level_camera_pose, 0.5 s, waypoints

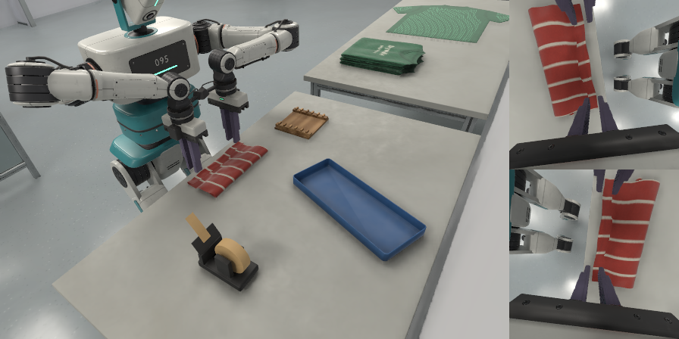R -231 617 791, 0 100 0, 80 0 -60, 20. L -121 617 934, 0 100 0, -80 0 60, 20. Base. Camera 659, -5 63 77, 100 8 0
R442654448500600500580500440020 L470654484500600500420500560020 B500500500

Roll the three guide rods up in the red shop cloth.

R448654444500600500580500439000 L474654478500600500420500560000
